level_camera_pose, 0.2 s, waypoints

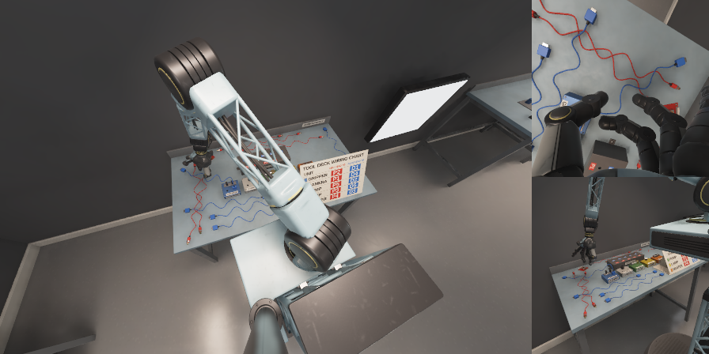R -375 878 586, -24 97 -6, -61 -10 78, 41, tips 0 -33 175, 30 126 155, 0 31 178, -30 -23 151. Camera 1893, 0 85 53, 100 0 0
R406720397476597494439490578041t500500500i500500500m500500500r500500500

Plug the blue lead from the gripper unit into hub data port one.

R401721400468595495450488586040r500498495
